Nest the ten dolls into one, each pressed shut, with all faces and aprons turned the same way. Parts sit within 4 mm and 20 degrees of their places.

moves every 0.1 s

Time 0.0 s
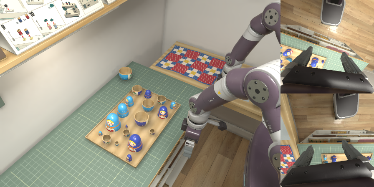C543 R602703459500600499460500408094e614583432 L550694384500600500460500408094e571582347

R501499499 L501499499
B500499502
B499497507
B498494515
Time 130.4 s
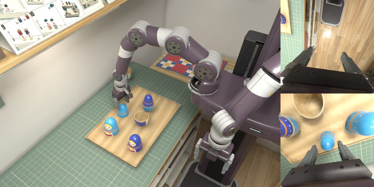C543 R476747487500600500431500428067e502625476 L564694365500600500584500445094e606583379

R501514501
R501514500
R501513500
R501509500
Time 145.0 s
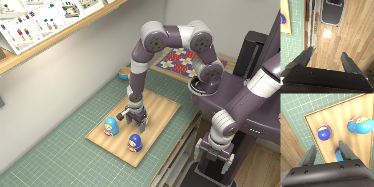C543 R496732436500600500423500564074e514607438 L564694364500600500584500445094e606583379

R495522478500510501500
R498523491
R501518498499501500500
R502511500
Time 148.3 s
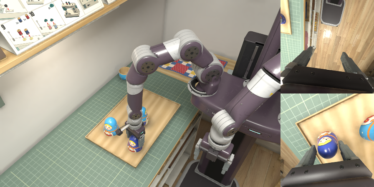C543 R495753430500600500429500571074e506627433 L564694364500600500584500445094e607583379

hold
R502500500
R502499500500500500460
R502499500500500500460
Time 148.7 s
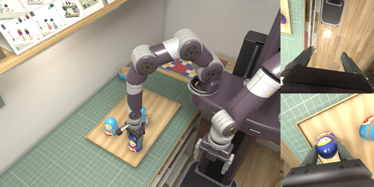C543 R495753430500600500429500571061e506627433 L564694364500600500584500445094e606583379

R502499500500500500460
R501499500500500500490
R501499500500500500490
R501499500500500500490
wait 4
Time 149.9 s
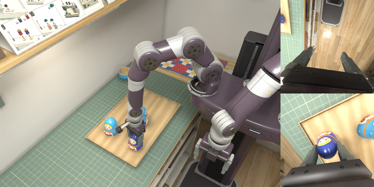C543 R495747430500600500429500571061e509622433 L564694364500600500584500445094e607583379

R501455500500499500500
R501455502500497500500
R501461505500491499500
R502469507500484499500
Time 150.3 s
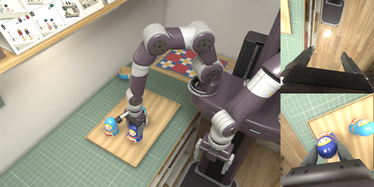C543 R495730431499600500425500566061e516606435 L565694364500600500584500445094e606583379

R502479509500481499500
R503485510500481500500
R504490511501481500500
R503492511501481500500
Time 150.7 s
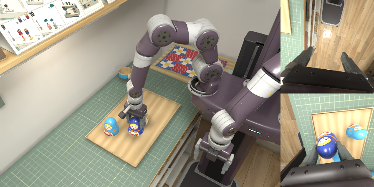C543 R496723435500600500410500543061e520600439 L564694364500600500584500445094e606583379

R504493512500481500500
R504494512500481500500
R503494513500481500500
R504495513500481500500
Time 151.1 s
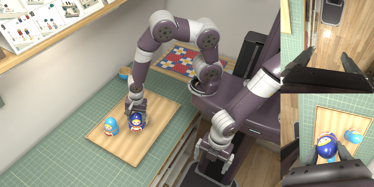C543 R497721440500600500401500516061e521598442 L564694364500600500584500445094e606583379

R505496514500481500500
R505497514500482500500
R504498515500481500500
R504498514501481500500
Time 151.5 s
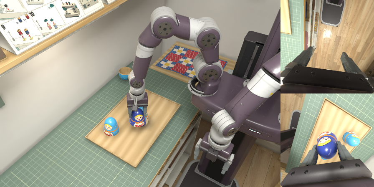C543 R498720446500600499401500488061e522597446 L564694364500600500584500445094e606583379

R505498514501481500500
R505498515500481500500
R505498515500482500500
R505498515500481500500
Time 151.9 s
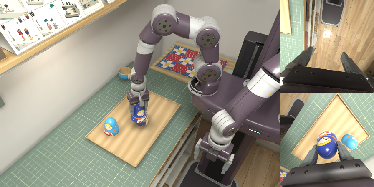C543 R499719452500600499408500462061e523597450 L564694364500600500584500445094e606583379

R505498515501481500500
R504498514501482500500
R504499514500481500500
R505499514500481500500
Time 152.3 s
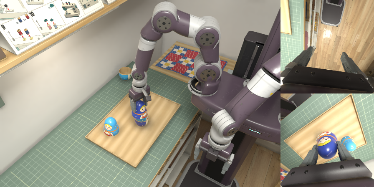C543 R500719457500600500420500441061e524596454 L564694365500600500584500445094e606583379

R505499514500481500500
R504498514501481500500
R504499513501481500500
R504499513500481500500
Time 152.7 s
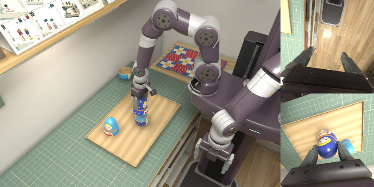C543 R502719463500600500442500418061e525596458 L564694365500600500584500445094e606583379

R504500512500481500500
R504503512500483500500
R504513510500487500500
R503524507500491500500
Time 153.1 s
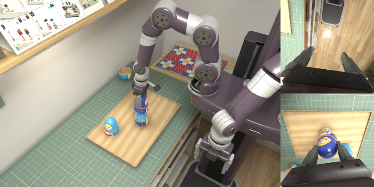C543 R503722468501600499464499407061e524598462 L565694365500600500584500445094e606583379

R501531504
R501531502501499501500
R502527500
R502520499
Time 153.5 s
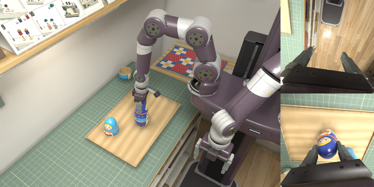C543 R503735470501600500467500405061e517609465 L564694365500600500584500445094e606583379

R502513499
R501508499
R501503500500500500500
R501500500
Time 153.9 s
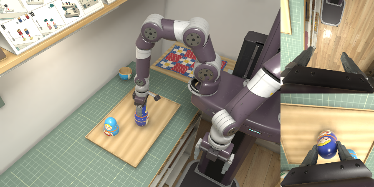C543 R504739469501600500467500405061e515613465 L564694365500600500584500445094e606583379

hold
hold
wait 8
R502499499
R501500499
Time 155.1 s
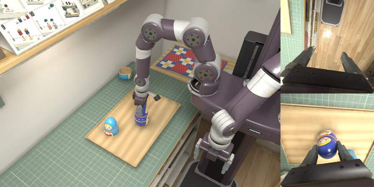C543 R504739469501600500467500405061e515613465 L564694365500600500584500445094e606583379

R501502499
R501502500e504505499
R501502501 Le498499500
R502502500e503504500
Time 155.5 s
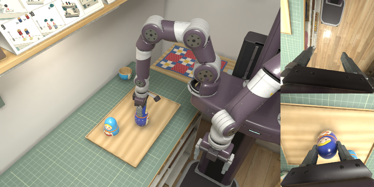C543 R504740469501600500467500405061e516615465 L565694365500600500584500445094e607584380

R501502500 Le496497499
R501503499
R500503500
hold
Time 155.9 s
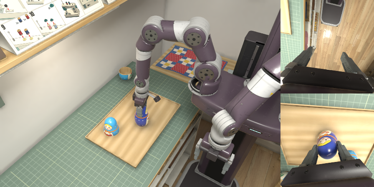C543 R504741469501600500467500405061e515615465 L565694364500600500584500445094e606583379

R500503500
hold
hold
hold
R500501500
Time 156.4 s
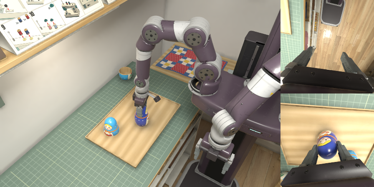C543 R504741469501600500467500405061e515615465 L565694365500600500584500445094e606583379

R500499500500500500515
hold
hold
R502498500
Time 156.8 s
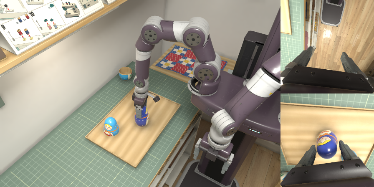C543 R503741469501600500467500405076e515615465 L564694365500600500584500445094e606583379

R502498500500500501500
R502499500501500503500
R501499499502500505500
R501499500503500509500
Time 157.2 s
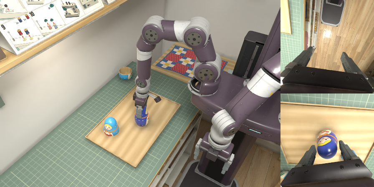C543 R504741469497600501467500405076e516615465 L564694365500600500584500445094e606583379

R502499500504500512500
R502499500505500513500
R502499500505500513500
R502499500504500511500
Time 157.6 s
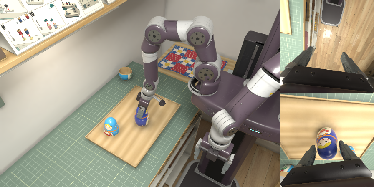C543 R504741469480598507468500405076e519615464 L565694365500600500584500445094e606583379

R501499500502500508500
hold
hold
hold
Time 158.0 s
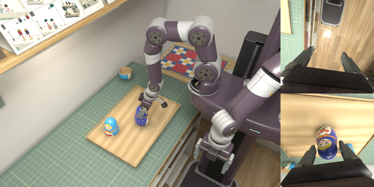C543 R504741469473596509468499405076e520616464 L564694365500600500584500445094e606583379

hold
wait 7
R501499500500500500460
R501499500500500500460
R501499500500500500460
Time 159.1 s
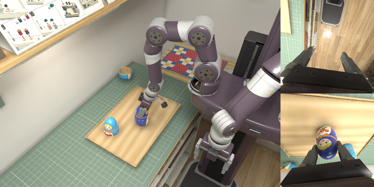C543 R504741469473596509468500405062e520616464 L564694365500600500584500445094e606583379

R501499500500500500490
R501499500500500501490
R501499500500500501490
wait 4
R500498500
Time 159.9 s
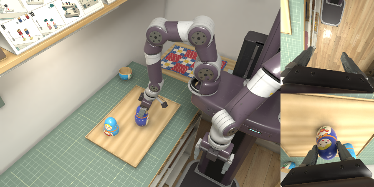C543 R504741469473596509468499405061e520616464 L564694365500600500584500445094e606583379

R500495500
R501493500
R501492500
R502493500
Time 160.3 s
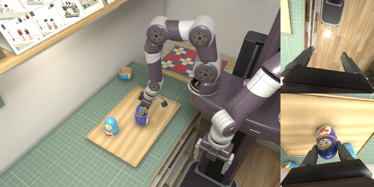C543 R504739469473596509468499405061e521614464 L564694365500600500584500445094e606583379

R502493500
hold
hold
hold
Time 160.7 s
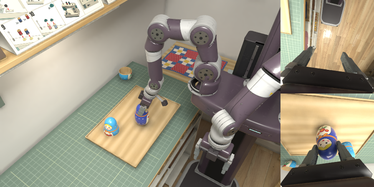C543 R504737469473596509468499405061e521613463 L564694365500600500584500445094e606583379

hold
hold
Le496497499
Re507500497
Re515501494 Le497498499
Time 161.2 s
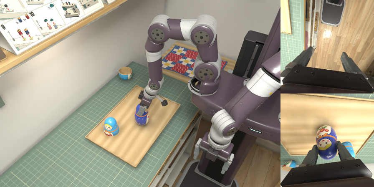C543 R504738469473596509468499405061e522613463 L564694365500600500584500445094e606582379

Re518501493
R501493500e514497494
R502491500 Le498500500
R500480501e510483496
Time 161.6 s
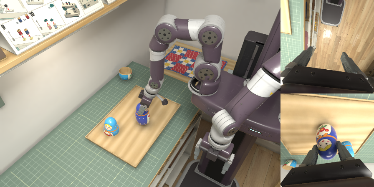C543 R504735469473596509468499405061e528612461 L565694364500600500584500445094e606582379

R500471502
R500466507
R498464515
R496470524500503500500
